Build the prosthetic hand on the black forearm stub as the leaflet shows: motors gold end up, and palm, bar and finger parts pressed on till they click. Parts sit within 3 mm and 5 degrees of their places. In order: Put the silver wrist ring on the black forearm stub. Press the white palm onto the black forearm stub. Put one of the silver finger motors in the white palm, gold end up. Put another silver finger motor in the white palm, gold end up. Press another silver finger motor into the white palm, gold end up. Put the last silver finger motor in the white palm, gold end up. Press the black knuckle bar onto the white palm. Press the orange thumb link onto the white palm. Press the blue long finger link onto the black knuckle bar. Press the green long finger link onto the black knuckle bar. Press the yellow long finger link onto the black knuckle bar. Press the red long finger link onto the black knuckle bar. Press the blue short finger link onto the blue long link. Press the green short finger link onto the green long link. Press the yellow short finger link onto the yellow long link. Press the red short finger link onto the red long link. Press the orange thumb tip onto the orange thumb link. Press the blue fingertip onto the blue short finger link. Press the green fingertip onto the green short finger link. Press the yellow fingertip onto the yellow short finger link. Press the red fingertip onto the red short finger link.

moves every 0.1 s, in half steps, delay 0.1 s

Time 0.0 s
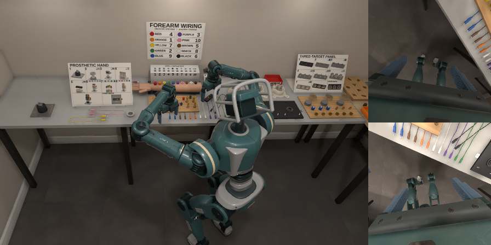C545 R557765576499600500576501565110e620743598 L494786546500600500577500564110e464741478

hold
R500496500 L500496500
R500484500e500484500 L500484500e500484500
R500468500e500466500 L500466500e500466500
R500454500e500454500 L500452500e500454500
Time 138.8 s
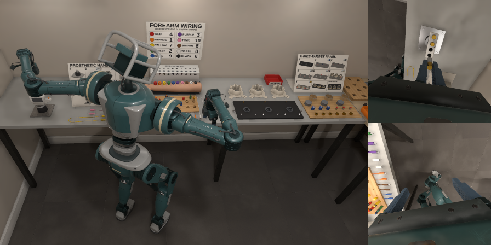C545 R552780532500600501530500405110e571730460 L283777599500600500493500600013e322729535

B496507500
hold
hold
hold
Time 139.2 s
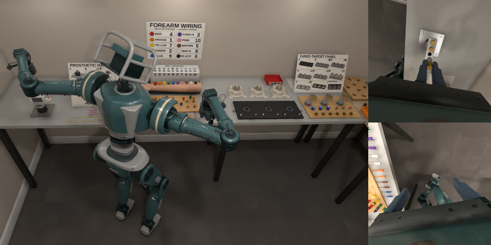C545 R550780532500600501530500405110e567730460 L280777599500600500493500600013e318729535

hold
hold
L500504500
L503510500
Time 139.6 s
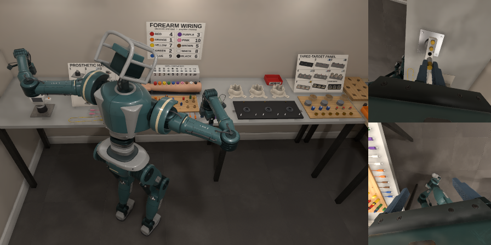C545 R550780532500600501530500405110e567730460 L280777599500600500493500600013e318729535

L504516501
L504520501
L504524501
L504526501
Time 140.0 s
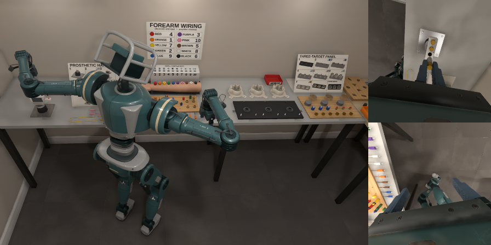C545 R550780532500600501530500405110e567730459 L281781599500600500493500600013e318730534

L504526501
L504524501
L503518500
L500512500
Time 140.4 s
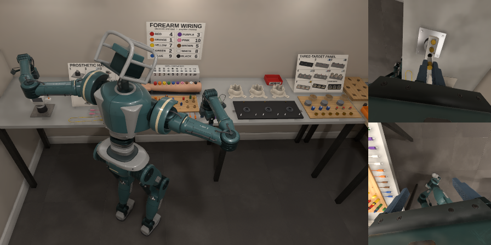C545 R550780532500600501530500405110e567730459 L282786600500600500493500600013e318731534

L499506499
hold
L500500500
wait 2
L500502500
hold
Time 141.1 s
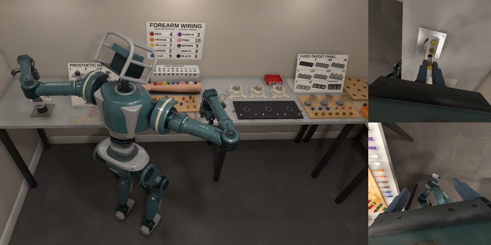C545 R550780532500600501530500405110e567730459 L281787599500600500493500600013e318731534

L497506500
L497508500
L497510500
L500510500
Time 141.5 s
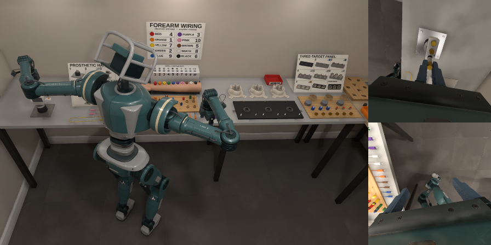C545 R550780532500600501530500405110e567730459 L281789599500600500493500600013e318732534

L500510500
L500510500e500510500
L500512500
L500512500
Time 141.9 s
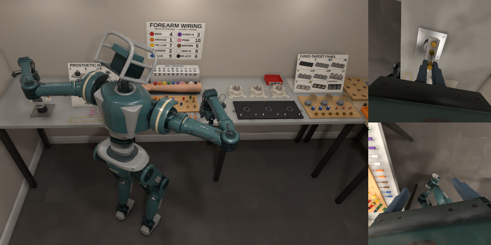C545 R550780532500600500530500405110e567731459 L281791600500600500493500600013e318733534

L500512500
L500512500
L500512500
L500512500
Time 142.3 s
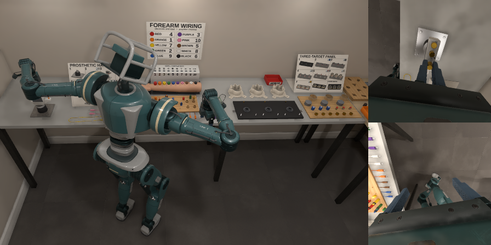C545 R550780532500600501530500405110e567731460 L281794599500600500493500600013e318734534

L500510500
L500508500
L499508501
L499506501
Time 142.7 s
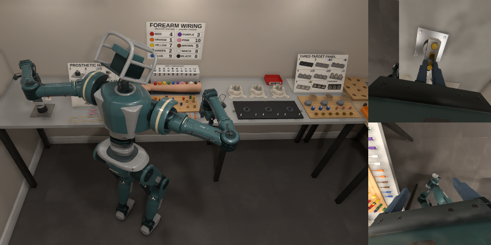C545 R550780532500600501530500405110e567731460 L281796599500600500493500600013e318734534

L500504500
hold
hold
L500504500499500499516
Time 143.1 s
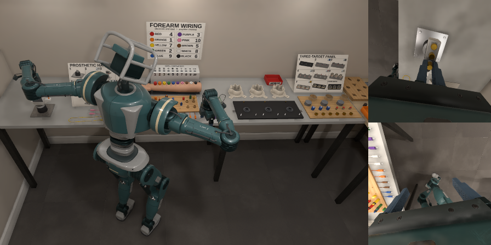C545 R550780532500600501530500405110e567731460 L281796600500600500493500600013e318734535

hold
hold
hold
hold
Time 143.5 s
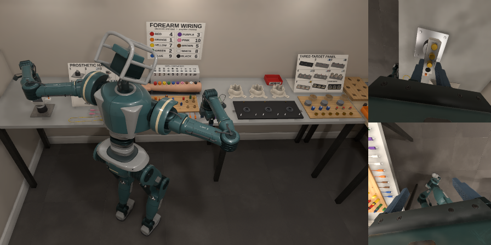C545 R550780532500600501530500405110e567731460 L281797600500600499493501600029e318735535

hold
hold
hold
L500484500500500500505
L501466501
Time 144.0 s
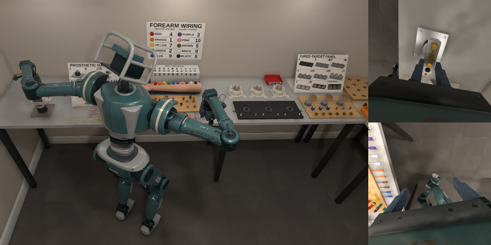C545 R550780532500600501530500405110e567731460 L281797600500600499493501600029e318735535

L513450504500500500496e501490493
L531444509
L556458515
L579476520500500500500
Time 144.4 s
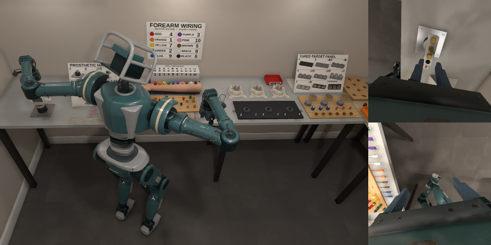C545 R550780532500600501530500405110e567731460 L284787601500600500493500600030e318732534

L590488523e503502492
L593494523
L592496522
L592494522
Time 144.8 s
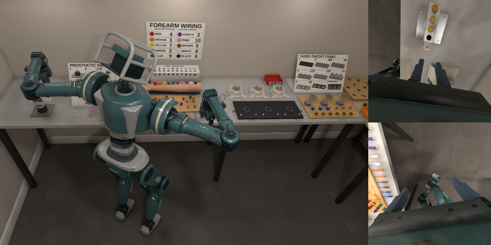C545 R550780532500600500530500405110e567731460 L302784605500600500493500600030e318731532

Re500498500 L592492522e498502516
L593492523
L592496527
L592498527
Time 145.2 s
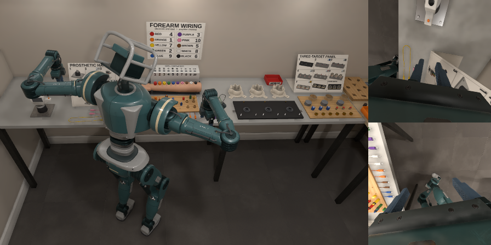C545 R550780532500600501530500405110e567731460 L322782610500600500493500600030e318731535

L589500527e497504545
L589500527
L589498527
L589496525
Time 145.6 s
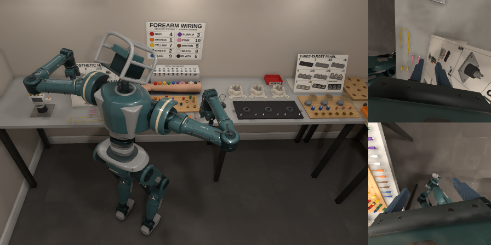C545 R550780532500600500530500405110e567731460 L341782616500600500493500600030e317731545

L589496522
L589496522
L589498522
L590498523
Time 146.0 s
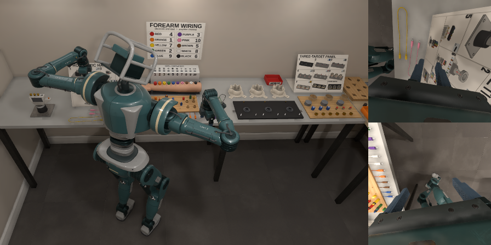C545 R550780532500600501530500405110e567731460 L360781620500600500493500600030e318730558

L593502523
L596504520
L595506519
L592504516e542498579
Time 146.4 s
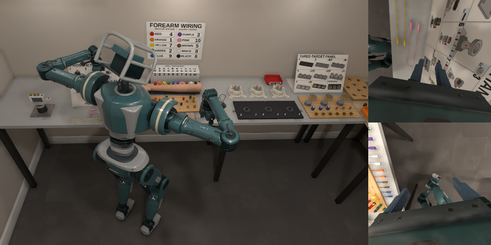C545 R550780532500600501530500405110e567731460 L380782625500600499493501600030e324730576

L595504513
Re500498500 L596506512e553496577
L596506512
L593504515
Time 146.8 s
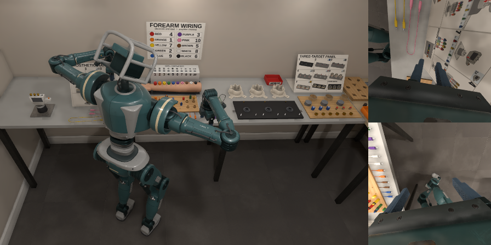C545 R550780532500600500530500405110e567730460 L401783628500600499493501600030e334730593

L592506513
L592506513
L592506513
L592504513
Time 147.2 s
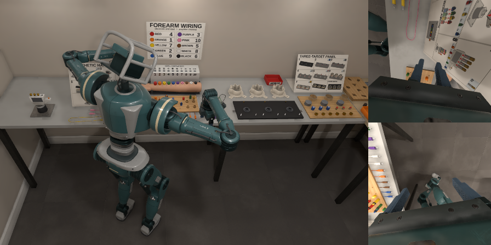C545 R550780532500600501530500405110e567730460 L421784631500600499493501600030e349730608

L593506512
L592510510
L592516510e585500532
L590522509
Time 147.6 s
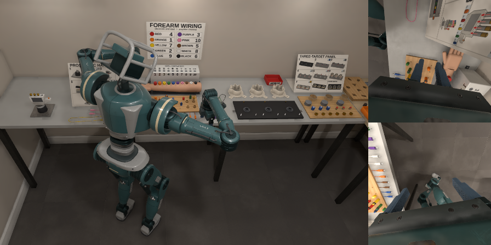C545 R550780532500600501530500405110e567730460 L441785633500600499493501600030e367732617

L590526509501502499500
L589528510
L588528512
L585530512501502499500
